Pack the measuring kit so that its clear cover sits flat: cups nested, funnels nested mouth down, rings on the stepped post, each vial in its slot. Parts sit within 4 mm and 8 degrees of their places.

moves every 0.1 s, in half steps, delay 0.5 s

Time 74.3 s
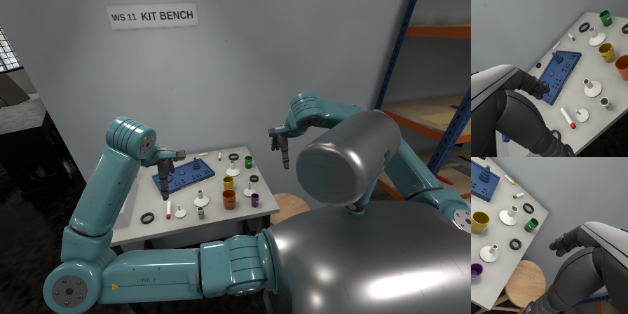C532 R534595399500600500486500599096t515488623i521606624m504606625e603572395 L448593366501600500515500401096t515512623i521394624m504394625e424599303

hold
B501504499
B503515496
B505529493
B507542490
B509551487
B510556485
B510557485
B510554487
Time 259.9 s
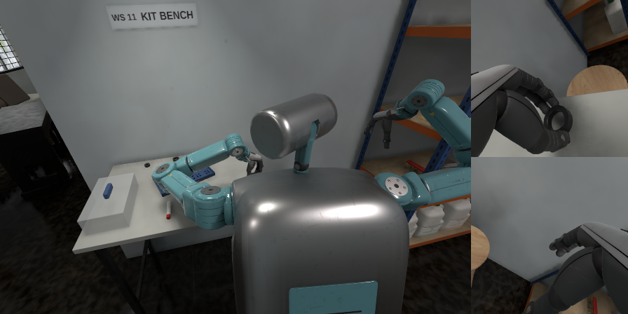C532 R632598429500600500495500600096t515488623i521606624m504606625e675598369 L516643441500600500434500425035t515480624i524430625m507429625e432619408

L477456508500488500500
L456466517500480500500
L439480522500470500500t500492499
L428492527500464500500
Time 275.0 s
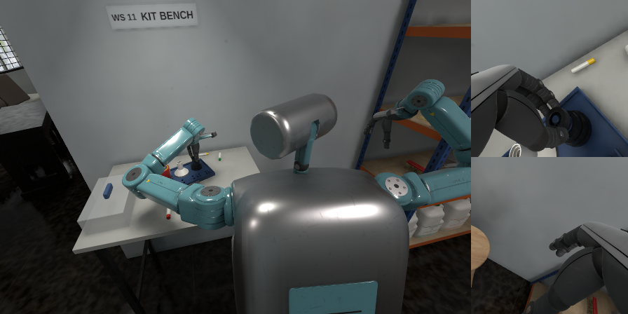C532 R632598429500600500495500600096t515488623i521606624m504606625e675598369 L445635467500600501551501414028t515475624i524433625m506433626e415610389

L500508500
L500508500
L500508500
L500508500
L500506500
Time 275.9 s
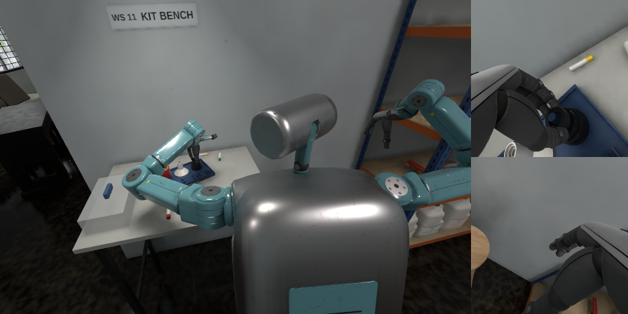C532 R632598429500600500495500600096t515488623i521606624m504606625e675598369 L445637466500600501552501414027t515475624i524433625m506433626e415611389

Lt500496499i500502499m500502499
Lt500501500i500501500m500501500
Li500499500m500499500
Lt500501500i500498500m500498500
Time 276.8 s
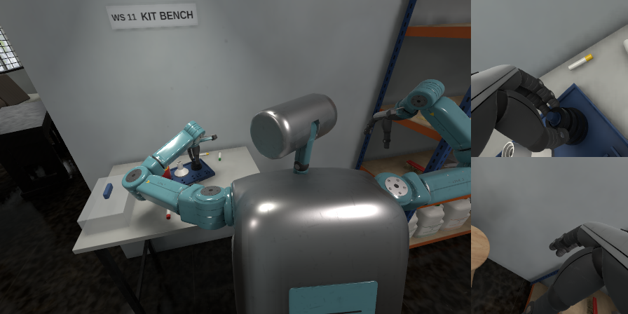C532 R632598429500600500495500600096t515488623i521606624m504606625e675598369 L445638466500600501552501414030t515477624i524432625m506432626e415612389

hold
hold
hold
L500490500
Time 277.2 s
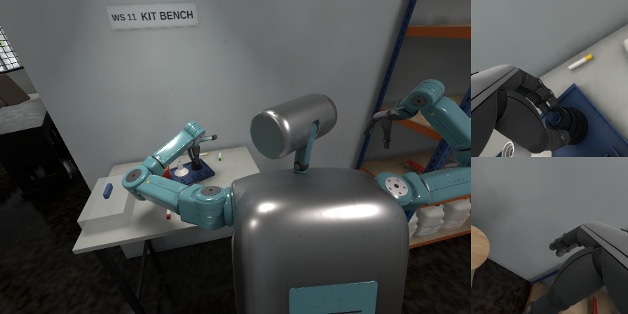C532 R632598429500600500495500600096t515488623i521606624m504606625e675598369 L445638466500600501552501414040t515481624i524426625m506426626e415612389

L499476497
L498458499
L492450503e503476508
L468458508498496499500
L442474510498492499500
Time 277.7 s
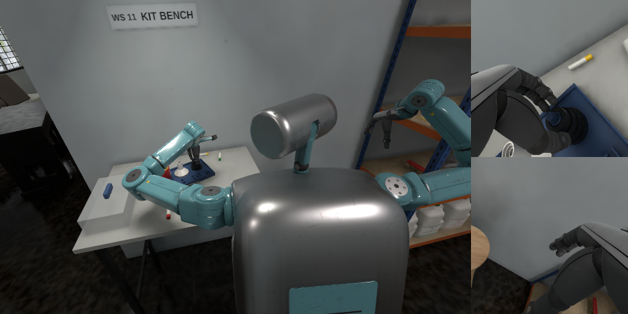C532 R632598429500600500495500600096t515488623i521606624m504606625e675598369 L445637466500600501552501414043t515482624i524424625m506424626e415611389

L417494511500490500500
L401502513502488501500
L397506513500488500500
L397506513500488500500
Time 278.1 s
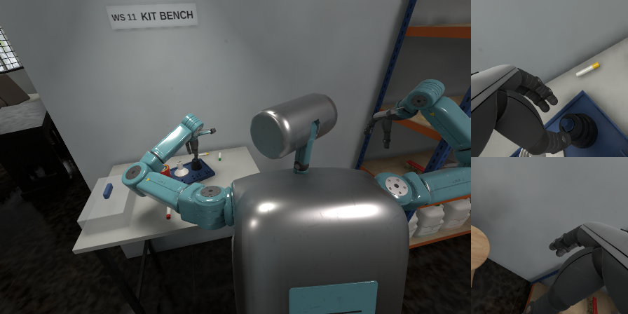C532 R632598429500600500495500600096t515488623i521606624m504606625e675598369 L442628467500600501552500415043t515482624i524424625m506424626e416607390

L398506516501488503500
L397506518501488503500
L397508518502488501500e501492507
L398510516502488501500
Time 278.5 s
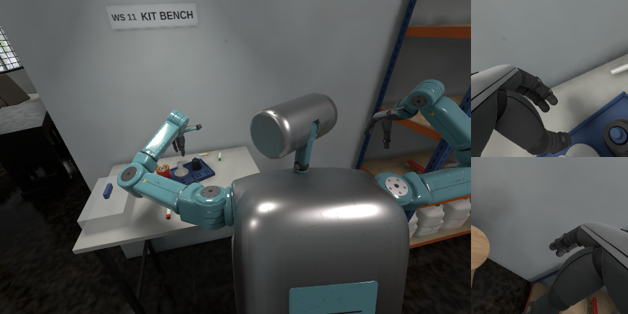C532 R632598429500600500494500600096t515488623i521606624m504606625e675598368 L422628470501600500559499419043t515482624i524424625m506424626e413607386

L403508514501488503500
L412508513501488503500
L430516512501490503500
L450528512
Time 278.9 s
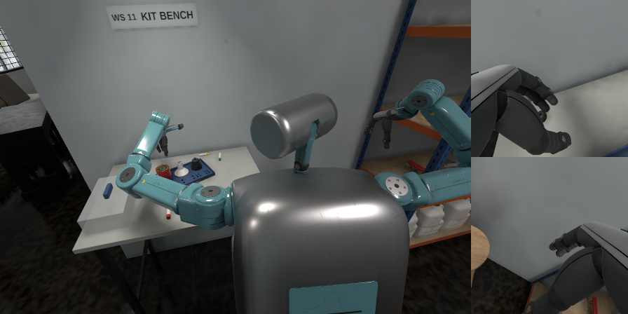C532 R632598429500600500495500600096t515488623i521606624m504606625e675598369 L400629473501600500566499425043t515482624i524424625m506424626e413606386

L470536509502498501500
L484538506500498500500
L494536504
L498534504
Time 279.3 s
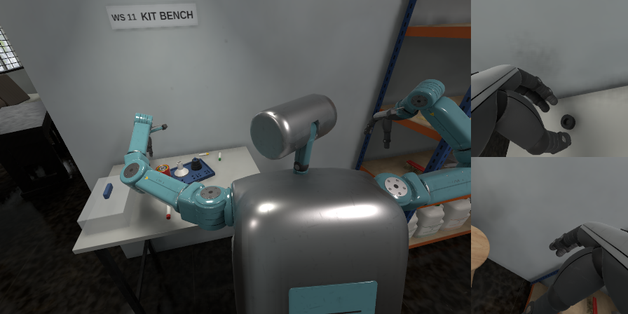C532 R632598429500600500495500600096t515488623i521606624m504606625e675598369 L382632476501600500572500431043t515482624i524424625m506424626e416605391

L499528502
L502522501
L502512501
hold
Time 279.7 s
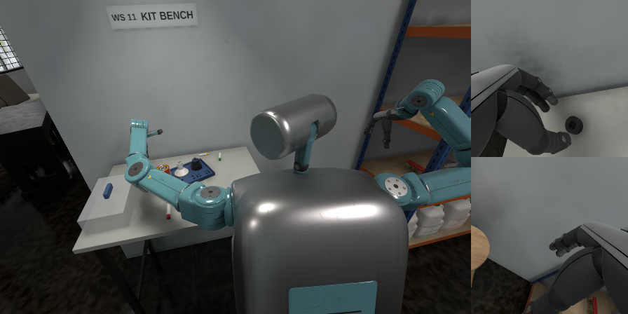C532 R632598429500600500495500600096t515488623i521606624m504606625e675598369 L377640477501600500573499432043t515482624i524424625m506424626e417608393

hold
L500506500
L500512500
L500514500
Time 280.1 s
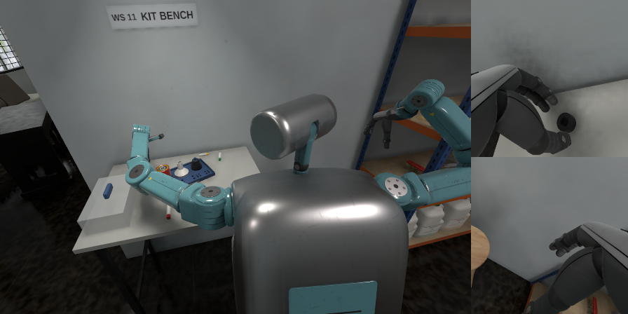C532 R632598429500600500495500600096t515488623i521606624m504606625e675598369 L377644478500600500573500432043t515482624i524424625m506424626e417610393

L501512503
L502512501
L500512500
L498510499
L499510502
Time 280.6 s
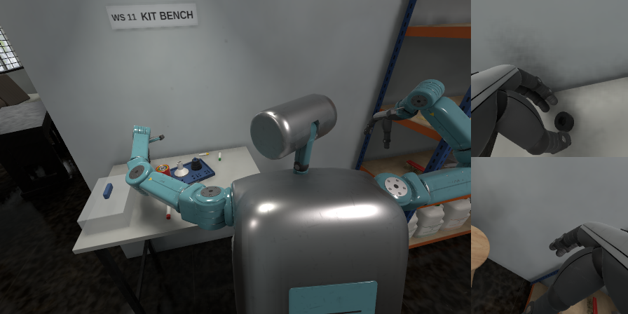C532 R632598429500600500495500600096t515488623i521606624m504606625e675598369 L377646478500600500573500432043t515482624i524424625m506424626e417611392

hold
hold
Lm501500499
Lt500494500i500505500m501506499
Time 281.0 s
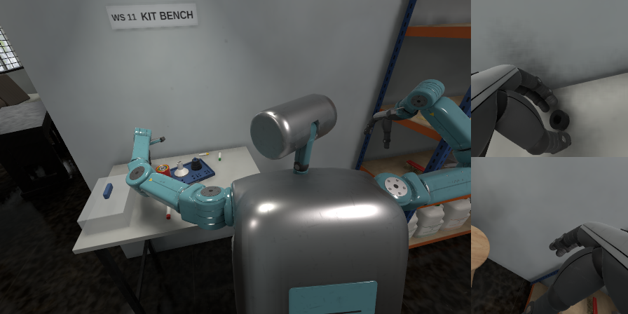C532 R632598429500600500495500600096t515488623i521606624m504606625e675598369 L377649478500600500573500432043t515482624i524424625m506424626e417611392

hold
Li500505500m500505500
Lt500496500i500505500m500504500
Lt500496500i500505500m500504500
Lt500496500i500505500m500504500
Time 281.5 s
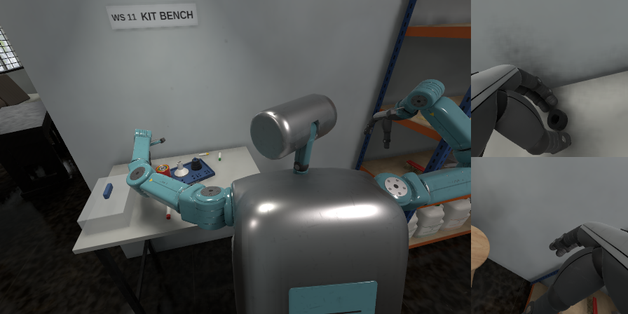C532 R632598429500600500495500600096t515488623i521606624m504606625e675598369 L377650478500600500573500432043t515482624i524424625m506424625e417612392

Lt500496500i500505500m500504500
Lt500496500i500505500m500504500
Lt500501500i500501500m500505500
Lt500497499i499502499m499500500
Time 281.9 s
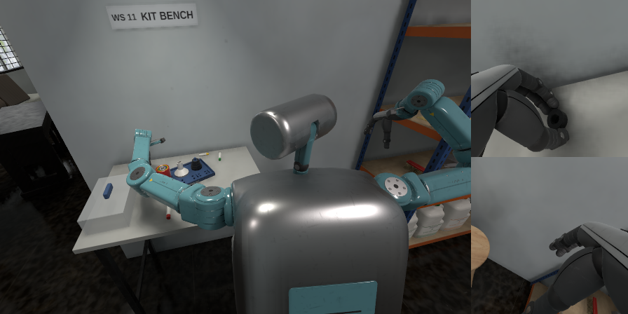C532 R632598429500600500495500600096t515488623i521606624m504606625e675598369 L377650478500600500573500432029t515476624i524431625m507431625e417612392

Lt501492498i499503499m499501499
Lt501490498i499504499
Lm500502499
Li499505499m500503499
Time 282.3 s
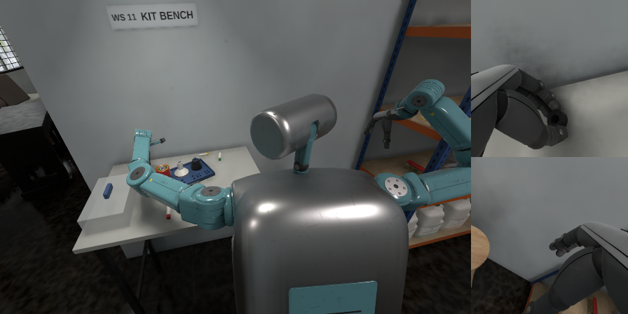C532 R632598429500600500495500600096t515488623i521606624m504606625e675598369 L377650478500600500573500432022t515473625i524436626m507435625e417612392

hold
hold
L501490498
L501480498
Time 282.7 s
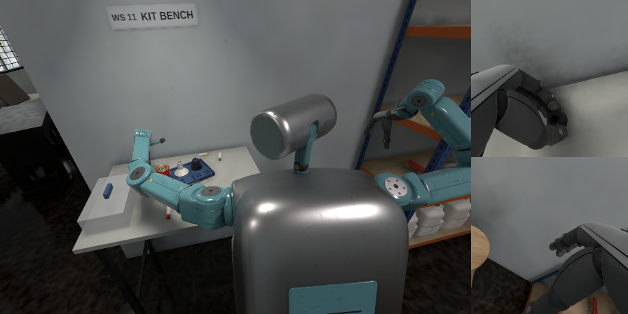C532 R632598429500600500495500600096t515488623i521606624m504606625e675598369 L377650478500600500573500432021t515471624i524436626m506435625e417612392

L501470498
L502466496e497480497
L502464496
L500462496
L501464498
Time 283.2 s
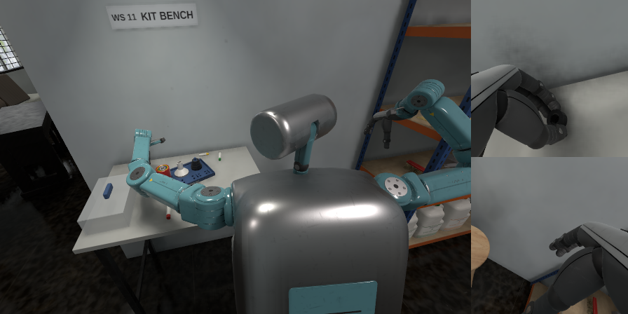C532 R632598429500600500495500600096t515488623i521606624m504606625e675598369 L377648478500600500573500432020t515471624i524436626m506435625e417611392

L501466498
L504462495t499493498
L509460493
L518458492500502500500
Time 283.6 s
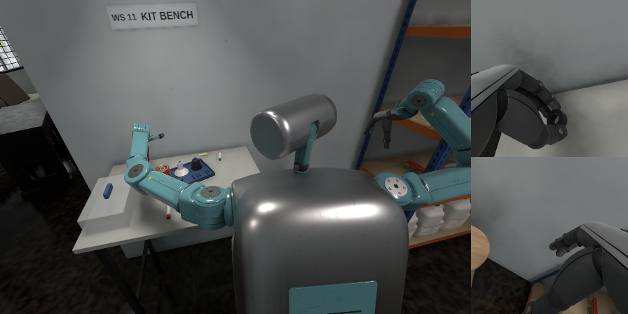C532 R632598429500600500495500600096t515488623i521606624m504606625e675598369 L378641477500600500573500432020t515471624i524436626m506435625e417607392

L531462493500504500500
L551474491500506500500
L571488491500508500500
L587496489500510500500
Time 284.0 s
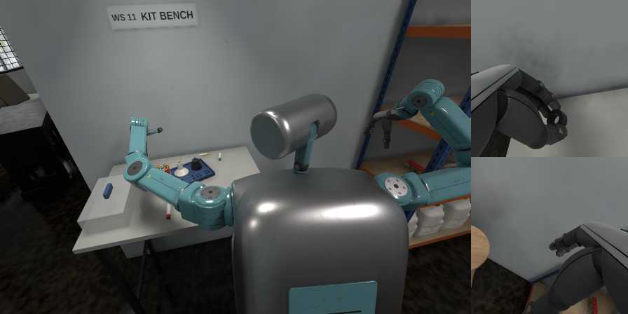C532 R632598429500600500495500600096t515488623i521606624m504606625e675598369 L378633476501600500573500432020t514471624i524436626m506435625e417604392

L597498486500512500500
L601500486498512499500t502493499e492502484
L603504487499512497500
L600504488499512497500
